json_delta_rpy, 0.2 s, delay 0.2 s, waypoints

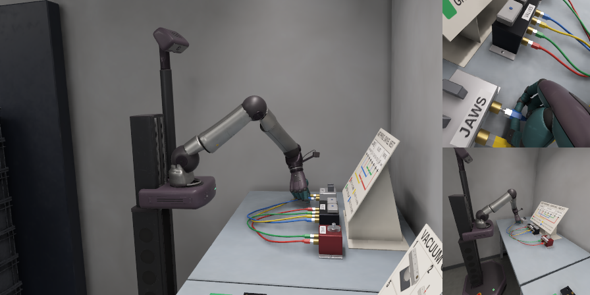R 546 217 25, 30 28 -91, -5 -95 -31, 2, tips 17 33 107, 19 56 108, 7 45 62, -11 43 56, -22 42 50. Base. Camera 602 -1560 510, -24 96 -13, 97 23 -5

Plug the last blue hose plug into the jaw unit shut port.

{"arm": {"position": {"x": 5.8, "y": 1.4, "z": 0.0}, "rotation": {"roll": 0.0, "pitch": 0.5, "yaw": -1.5}, "grip": 0.00, "thumb": {"thumb_x": 2.9, "thumb_y": 18.7, "thumb_z": -12.7}, "index": {"index_x": 4.2, "index_y": -20.6, "index_z": -13.6}, "middle": {"middle_x": 0.0, "middle_y": 0.1, "middle_z": -0.1}, "ring": {"ring_x": -0.2, "ring_y": 0.1, "ring_z": -0.3}, "little": {"little_x": 0.4, "little_y": 0.0, "little_z": 0.0}}, "base": {"forward": 0.1, "left": 0.0, "turn_left": 0.0}}
